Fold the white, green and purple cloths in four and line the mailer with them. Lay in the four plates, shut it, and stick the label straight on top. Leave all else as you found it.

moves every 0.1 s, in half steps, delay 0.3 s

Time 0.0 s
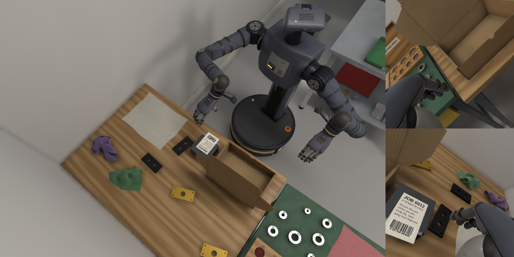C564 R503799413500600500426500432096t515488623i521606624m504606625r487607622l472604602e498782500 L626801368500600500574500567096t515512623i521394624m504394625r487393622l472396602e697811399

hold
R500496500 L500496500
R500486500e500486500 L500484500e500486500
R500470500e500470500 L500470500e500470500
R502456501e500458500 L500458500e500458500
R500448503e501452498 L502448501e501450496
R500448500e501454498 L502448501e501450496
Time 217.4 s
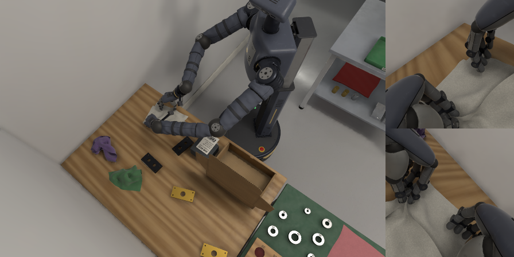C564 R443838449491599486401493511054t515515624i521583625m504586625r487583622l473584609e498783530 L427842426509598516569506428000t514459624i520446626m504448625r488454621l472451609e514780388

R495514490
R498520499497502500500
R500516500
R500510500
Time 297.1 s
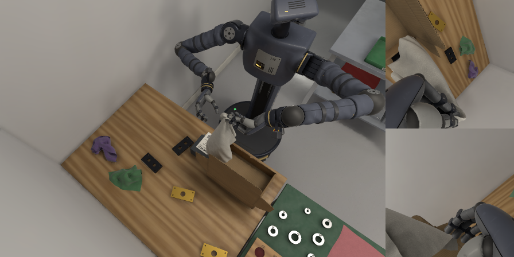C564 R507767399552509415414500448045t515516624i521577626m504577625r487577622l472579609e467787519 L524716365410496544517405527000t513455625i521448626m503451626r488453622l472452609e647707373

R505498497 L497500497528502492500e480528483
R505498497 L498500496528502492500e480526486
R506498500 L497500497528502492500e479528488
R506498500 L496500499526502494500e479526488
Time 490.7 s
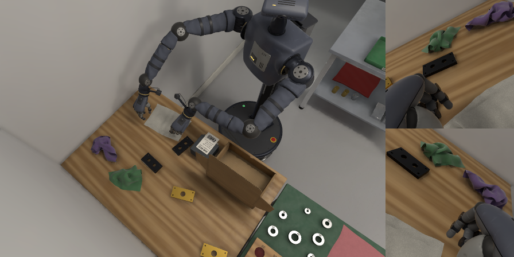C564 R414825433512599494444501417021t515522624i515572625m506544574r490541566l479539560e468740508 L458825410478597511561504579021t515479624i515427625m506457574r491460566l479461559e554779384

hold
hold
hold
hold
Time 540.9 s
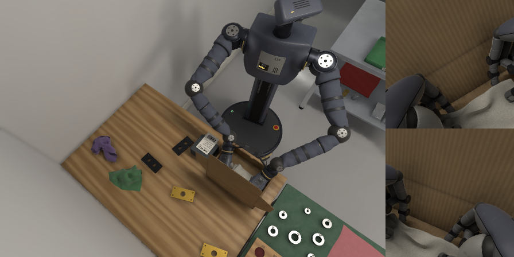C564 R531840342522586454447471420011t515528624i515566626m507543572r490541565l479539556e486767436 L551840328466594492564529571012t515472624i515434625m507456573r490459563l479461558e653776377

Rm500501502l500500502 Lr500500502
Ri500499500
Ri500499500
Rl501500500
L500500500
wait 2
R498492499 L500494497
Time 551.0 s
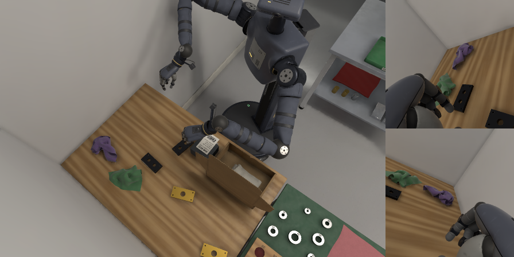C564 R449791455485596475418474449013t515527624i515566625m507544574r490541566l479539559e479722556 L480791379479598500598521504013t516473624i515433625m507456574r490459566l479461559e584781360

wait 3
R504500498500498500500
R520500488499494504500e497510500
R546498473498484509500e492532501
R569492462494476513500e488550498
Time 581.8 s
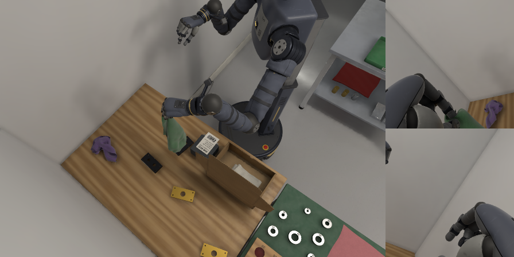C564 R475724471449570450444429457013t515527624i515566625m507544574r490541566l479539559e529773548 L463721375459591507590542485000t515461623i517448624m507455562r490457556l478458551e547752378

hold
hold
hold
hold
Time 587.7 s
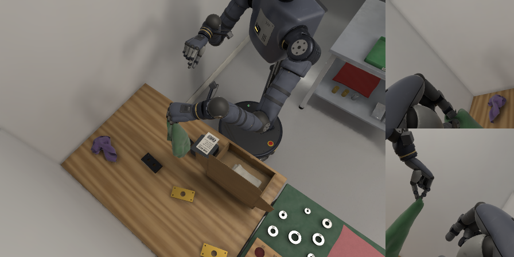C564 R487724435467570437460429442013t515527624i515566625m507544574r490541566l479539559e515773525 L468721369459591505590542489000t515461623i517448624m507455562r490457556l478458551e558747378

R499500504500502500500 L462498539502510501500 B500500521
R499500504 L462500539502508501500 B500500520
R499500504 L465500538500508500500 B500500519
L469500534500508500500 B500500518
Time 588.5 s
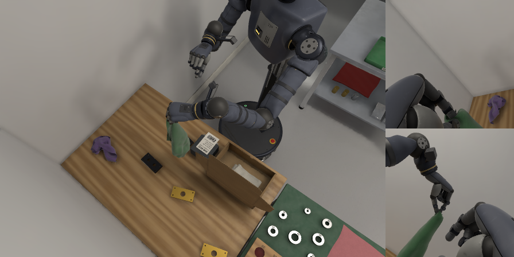C564 R494724422475570433467429437013t515527624i515566625m507544574r490541566l479539559e511773515 L467721370459591506590542488000t515461623i517448624m507455562r490457556l478458551e561744380

R495500506 L478498523500506500500 B500500510
R496500505500502500500 L480500520500504500500 B500500508
R496500507 L485500518500504500500 B500500506
R498498506500502500500 L487500515 B500500504
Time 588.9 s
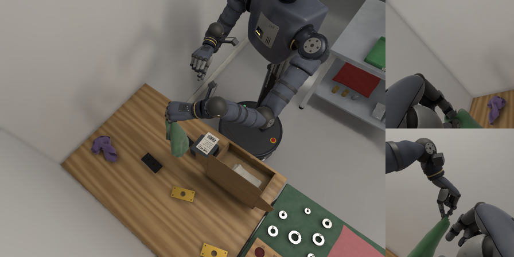C564 R496724420477570433469429436013t515527624i515566625m507544574r490541566l479539559e510773513 L466721371458591505590542488000t515461623i517448624m507455562r490457556l478458551e561742381

R496498507500502500500 L490500512502502501500 B500500502
R495500506 L491500511500502500500
R496500505500502500500 L494498508500502500500
R497500503 L496498505
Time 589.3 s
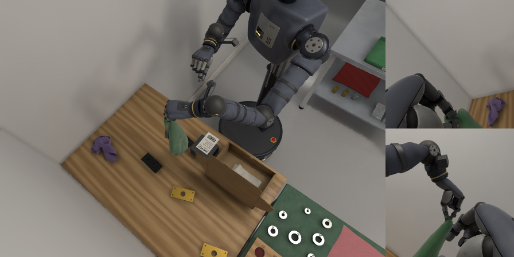C564 R497724419477570433469429436013t515527624i515566625m507544574r490541566l479539559e510773513 L465721372458591506590542487000t515461623i517448624m507455562r490457556l478458551e561742382

R500500503 L497500503
hold
hold
hold
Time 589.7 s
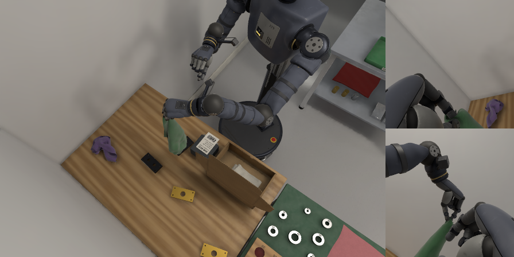C564 R496724420476570433469429437013t515527624i515566625m507544574r490541566l479539559e510773513 L464721374458591507590542486000t515461623i517448624m507455562r490457556l478458551e560741382

hold
hold
hold
R497504503500500497500t500496500i500505500e491496508 L503500503
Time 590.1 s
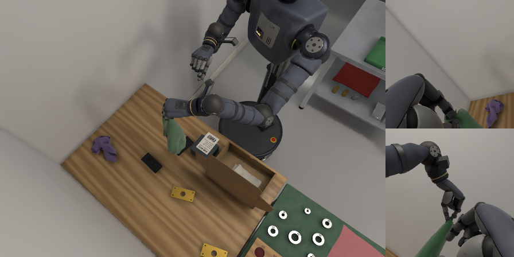C564 R496724420476570433469429437013t515527624i515566625m507544574r490541566l479539559e510773513 L464721374458591507590542486000t515461623i517448624m507455562r490457556l478458551e560741382

R493508505502498494500t500494500i500506500e480492520 L507500504500502500500e510498488
R486516507503496490500e471488531 L510500506500506500500e517496483
R481522510504494485500e477492536 L514498509500508500500e517496483
R477528512504494483500e486498535 L517500511498508499500
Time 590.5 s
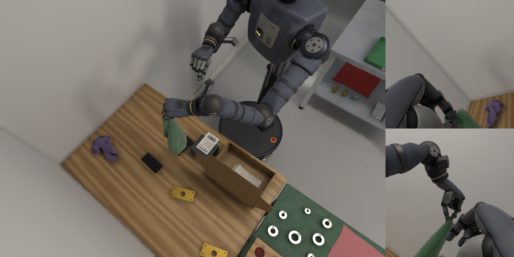C564 R496725421477571433468430437016t515525624i515569625m507544574r490541566l479539559e508772515 L464721374458591507590542486000t515461623i517448624m507455562r490457556l478458551e561741382

R476530513505494481500 L519498511498508499500
R476532513505494481500 L521498512501510498500
R476530513505494481500 L521498512501510498500
R474530512505494481500 L519500511500508497500
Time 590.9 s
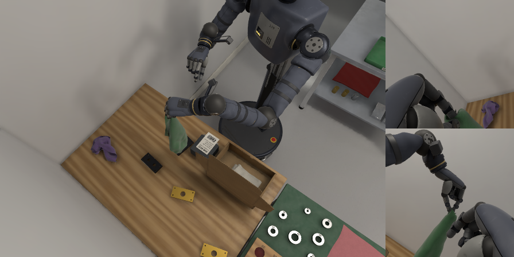C564 R492730423488575435463436433022t515521624i515572625m507544574r490541566l479539559e504771523 L467721376459591508589542481000t515461623i517448624m507455562r490457556l478458551e564741379

R474530512505494481500 L518502510498508499500
R475530511505494481500 L518500510500508500500
R475530511504494483500 L519500511501508498500
R475530511504494483500 L519500511501510498500
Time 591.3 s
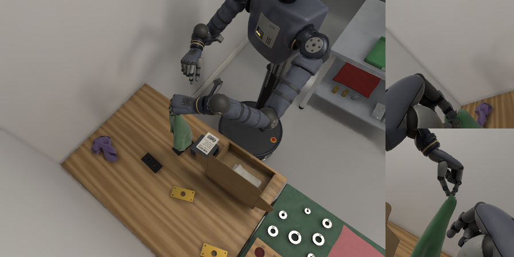C564 R487737426502578437457444429022t515521624i515572625m507544574r490541566l479539559e503770529 L471721379461591511588541475000t515461623i517448624m507455562r490457556l478458551e565742378

R474530512505494481500 L519500511500510500500
R475530511505492481500 L519500511498508499500
R475530511505494481500 L519500511500508497500
R475530511505494481500 L518500513501508498500
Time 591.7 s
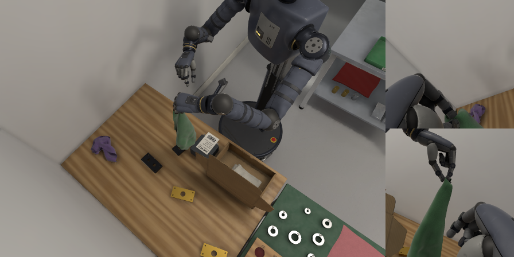C564 R482743428516579440454453425022t515521624i515572625m507544574r490541566l479539559e501769534 L476721381462591514586540469000t515461623i517448624m507455562r490457556l478458551e567743378

R477530509507494482500 L518500513500510500500
R475530511506494484500 L518500513498510499500
R477532512504494483500 L519498511500508497500
R477532512505494481500 L519500511500508497500
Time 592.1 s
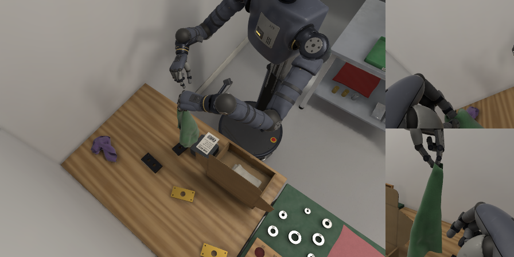C564 R477750431530578445452463421022t515521624i515572625m507544574r490541566l479539559e500768536 L480721384464592516584540464000t515461623i517448624m507455562r490457556l478458551e569744377

R477530512505494481500 L518500513500508500500
R475530511505494481500 L518500513500508500500
R475532511505494481500 L519500511501510498500
R474530512505494481500 L519500511500510497500
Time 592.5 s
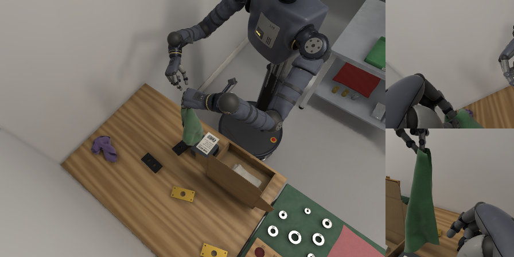C564 R473756433543575449451473417022t515521624i515572625m507544574r490541566l479539559e498767537 L484721386466592517582538458000t515461623i517448624m507455562r490457556l478458551e570745377

R474530512507494482500 L519500511498508499500
R475530511506494484500 L518500513500508500500
R479530509504494485500 L517498511501508498500
R485522506503496487500 L512498508501506498500
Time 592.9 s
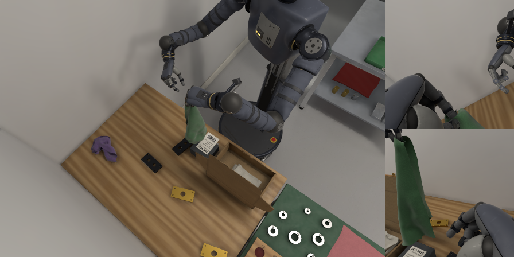C564 R468763436556569455452483414022t515521624i515572625m507544574r490541566l479539559e496765536 L488721389468593519580538453000t515461623i517448624m507455562r490457556l478458551e571746376

R489514504502498491500 L507500504500504500500
L506500502
hold
hold
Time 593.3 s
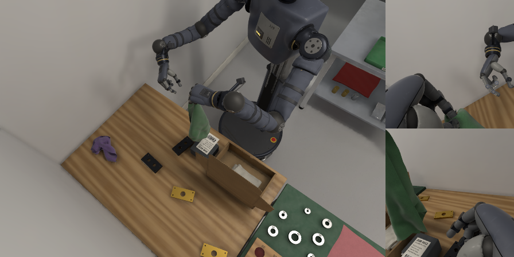C564 R464768438565564459453490412022t515521624i515572625m507544574r490541566l479539559e495764534 L491721391469593521577538449000t515461623i517448624m507455562r490457556l478458551e572746376

L500500500
hold
hold
hold
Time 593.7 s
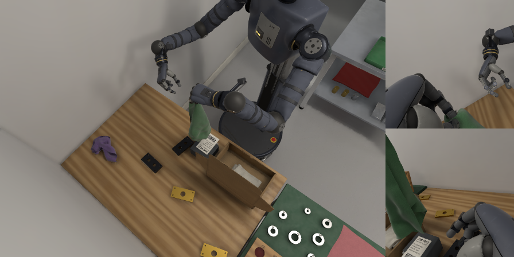C564 R464769438565564459454491412022t515521624i515572625m507544574r490541566l479539559e495764534 L492721391469593521577538448000t515461623i517448624m507455562r490457556l478458551e572746376

hold
hold
hold
R501504496501500498500
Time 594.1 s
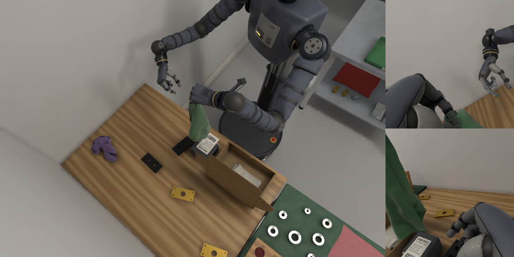C564 R463769438565564459454491412022t515521624i515572625m507544574r490541566l479539559e495764534 L491721391469593521577537449000t515461623i517448624m507455562r490457556l478458551e572746376

R501510490
R503516481501504496500
R505520473502506494500
R506522468502506494500
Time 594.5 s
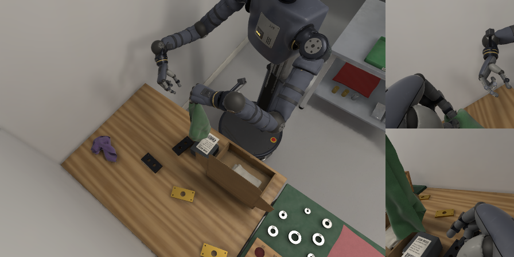C564 R464769437566564459453492412022t515521624i515572625m507544574r490541566l479539559e495764533 L492721391469593521577537448000t515461623i517448624m507455562r490457556l478458551e572746376

R507522467502506494500
R507522467502506494500
R509520468502506494500
R511520468502506494500
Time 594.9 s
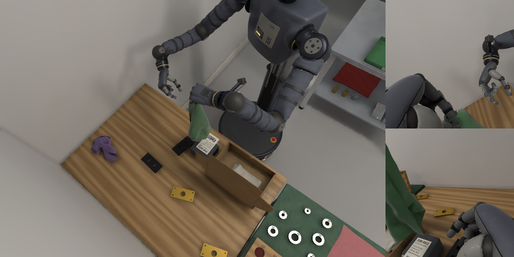C564 R464774431567561458450495414022t515521624i515572625m507544574r490541566l479539559e496766529 L492721391469593521577537448000t515461623i517448624m507455562r490457556l478458551e572746376

R511520468501506496500
R513518469500506494500
R516518469500506494500
R517516467498506496500
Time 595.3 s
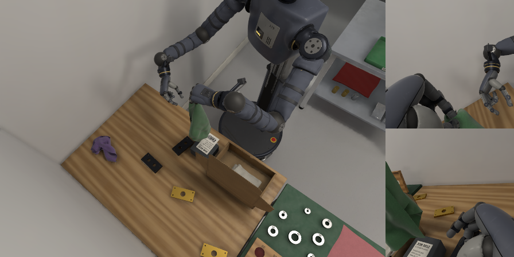C564 R466778424568559456446499416022t515521624i515572625m507544574r490541566l479539559e498767524 L491721391469593521577537448000t515461623i517448624m507455562r490457556l478458551e572746376

R514516468498506499500
R516516469497506497500
R517516467497506495500
R521516468498504496500e510504485
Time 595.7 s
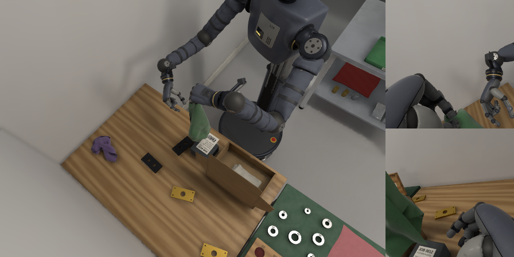C564 R469782417568556453443500418022t515521624i515572625m507544574r490541566l479539559e501769520 L492721391469593521577537448000t515461623i517448624m507455562r490457556l478458551e572746376

R522514471498504499500e502500494
R525510474e503502497
R529508475e501500498
R532508477e497498500
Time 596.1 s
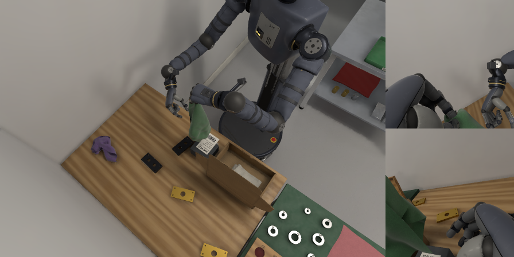C564 R473785410568554449440500420022t515521624i515572625m507544574r490541566l479539559e503770517 L492721391469593521577537449000t515461623i517448624m507455562r490457556l478458551e572746376

R528506479e498500499
R521504484
R513502490
R507502495
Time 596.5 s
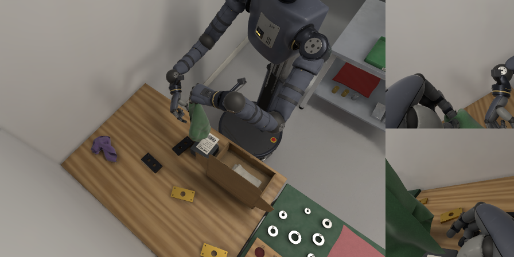C564 R479787405567554449439500420022t515521624i515572625m507544574r490541566l479539559e503770517 L492721391469593521577537448000t515461623i517448624m507455562r490457556l478458551e572746376

hold
hold
R499500502
hold
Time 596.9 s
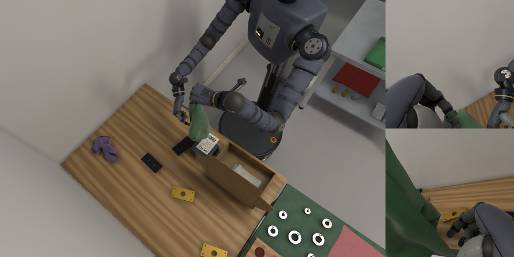C564 R482788402567553449439500421022t515521624i515572625m507544574r490541566l479539559e504770516 L492721391469593521577537449000t515461623i517448624m507455562r490457556l478458551e572746376

hold
R503502500
R504502498500500497500
hold
R501500498500500500500
hold
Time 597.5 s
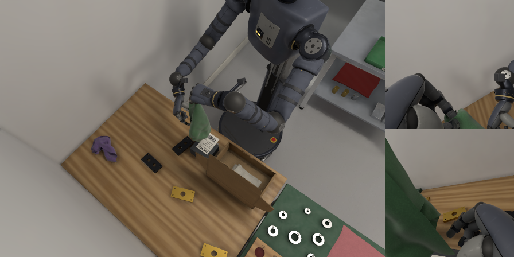C564 R482788402567553448439500421022t515521624i515572625m507544574r490541566l479539559e504770516 L492721391469593521577537448000t515461623i517448624m507455562r490457556l478458551e572746376

hold
Rt500504500i500496500
Rt500505500i500495500
Rt500505500i500495500
Rt500504500i500495500
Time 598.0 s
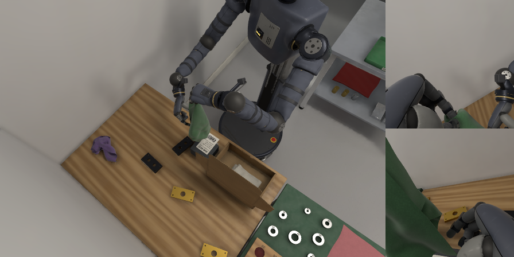C564 R482788402567553448439500421022t515521624i515572625m507544574r490541566l479539559e504770515 L492721391469593521577537448000t515461623i517448624m507455562r490457556l478458551e572746376

Rt500504500i500495500
Rt500504500i500495500
Rt500504500i500495500
Rt500504500i501495500
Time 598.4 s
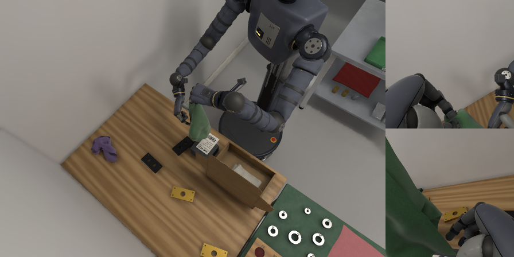C564 R482788402567553448439500421012t515527624i515566625m507544574r490541566l479539559e504770515 L492721391469593521577537448000t515461623i517448624m507455562r490457556l478458551e572746376

Rt500504500i501495500
Rt500504500i501495500
Rt500504500i500495500
Rt500504500i500495500
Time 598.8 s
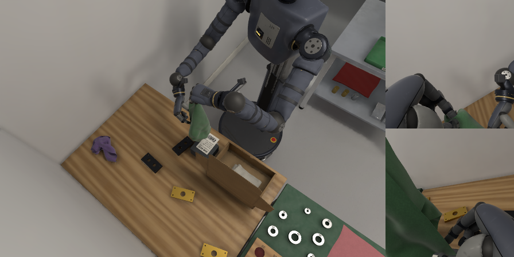C564 R482788402567553448439500421004t515532624i516559626m507544574r490541566l479539559e504770515 L492721391469593521577537448000t515461623i517448624m507455562r490457556l478458551e572746376

Rt500504500i501495500
Rt500504500
Rt500504500i501494498
Rt500506499
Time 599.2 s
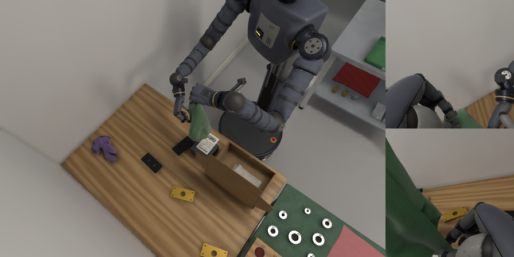C564 R482788402567553448439500421000t515537624i516554626m507544574r490541566l479539559e504770515 L492721391469593521577537449000t515461623i517448624m507455562r490457556l478458551e572746376

Rt500504499i500497499
Rt501513497i502491497m500500499r500500498l500500499
Rt502519494i503485494m500500497r500500497l500500497
Rt502522492i503482492
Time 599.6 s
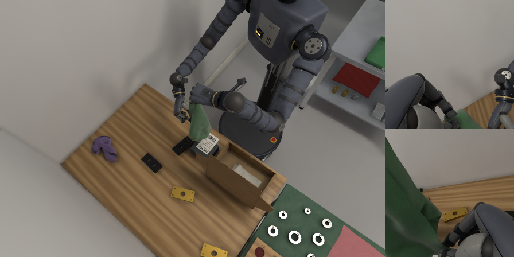C564 R482788402567553448439500421000t515537625i517550625m507544574r490541566l479539559e504770515 L492721391469593521577537449000t515461623i517448624m507455562r490457556l478458551e572746376

Rt502522492m500500497r500500497l501500497
Rm500500497r500500497
Rm500500497l501501498
Rm500500497r499500497l500500498
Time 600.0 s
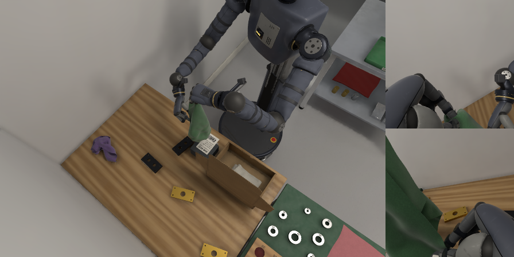C564 R482788402567553448439500421000t514538625i517551625m507544572r491540564l479539557e504770515 L492721391469593521577537448000t515461623i517448624m507455562r490457556l478458551e572746376

Rm500500497l500500498
Rm500500497r500500497l500500498
R499498502m500500497r500501497l500501498
R493496505499500502500m500500497 L499500502500498500500
R487492510m500501498l500501499 L497500500501494498500
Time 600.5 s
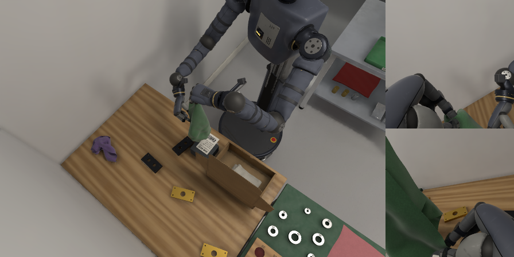C564 R482788402567553448439500421000t514538625i517551626m507544567r490540559l479540553e504770515 L492721391469593521577537448000t515461623i517448624m507455562r490457556l478458551e572746376

R475488518499500504500m500501498r500501499l500501499 L496500502501490498500
R465484523499500507500 L495500503501488498500
R461480525498500509500r500501499 L493500502504486498500
R461480525498500509500r499501499 L493500502504486498500
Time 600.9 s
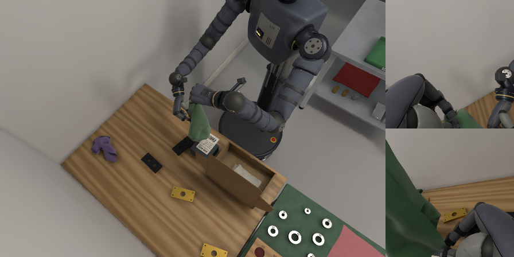C564 R480787403567553448439499421000t514538625i517551626m507545563r490541557l479541551e503770517 L491721391469593521579537451000t515461623i517448624m507455562r490457556l478458551e572746376

R462480523499500507500 L493500502504486498500
R462480523499500507500r500501500 L493502502503484500500
R462478523498500509500 L492502501503484500500
R464478522498502509500 L490502502503486500500
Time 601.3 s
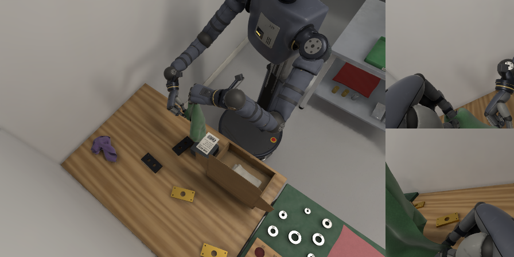C564 R472783409563557447439494421000t514538625i517551626m507545562r490542556l478542551e499767520 L490721391468593519584537460000t515461623i517448624m507455562r490457556l478458551e572747377

R463478519499502510500 L490502502503486500500
R465478520499500510500 L492504504503484500500
R464476522499500510500 L492502504503484500500
R465476523499500510500 L492502504503484500500
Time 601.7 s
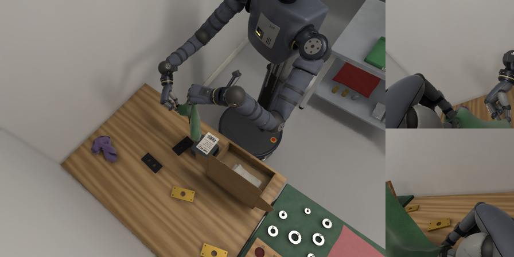C564 R464779414559560446439490421000t514538625i517551626m507545562r490543556l478542551e495765522 L488722391466592518588538471000t515461623i517448624m507455562r490457556l478458551e572749378

R465478523499502510500 L489504504504484498500
R465478523501502511500 L489506504503484500500
R465476523501502511500 L488508505503486500500
R464474522500502513500 L489510504504486501500
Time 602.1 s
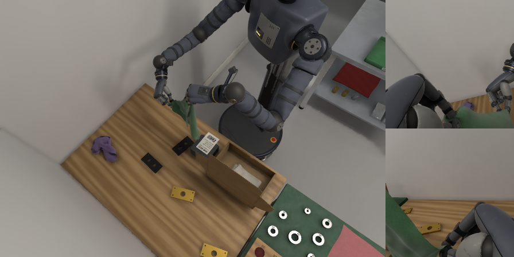C564 R456774418554564446440485421000t514538625i517551626m507545562r490543556l478542551e492762525 L486722392465592516591538483000t515461623i517448624m507455562r490457556l478458551e572750379

R465476520500502513500 L489510504504484501500
R465474520502502513500 L489510504503484503500
R465472520502502513500 L486510504503484503500
R463470519501502514500 L485512506504484501500
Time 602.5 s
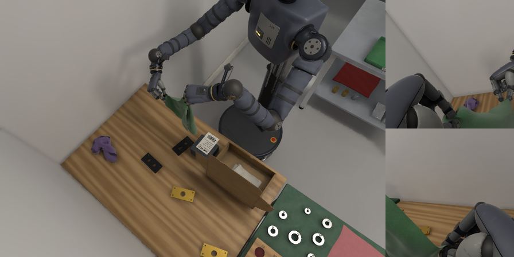C564 R448769423547569445440480423000t514538625i517551626m507545562r490543556l478542551e489759527 L483724393463592515592538494000t515461623i517448624m507455562r490457556l478458551e572752381

R463472519501504514500 L485512506505484504500
R463474519501504514500 L485510506505482504500
R465472517501504514500 L485510506503482503500
R465472517503504515500 L484508507503484503500
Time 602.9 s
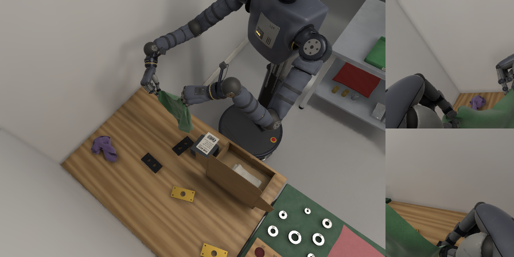C564 R439763427539574446441475423000t514538625i517551626m507545562r490543556l478542551e485755529 L480727394460591513592539506000t515461623i517448624m507455562r490457556l478458551e571755385

R466474518503504515500 L482508506503484503500
R467474517501504517500 L481508507503482503500e494504510
R466472516500504516500 L481508507500482503500e497500503
R464470514501504514500 L481506504500484503500e497496500
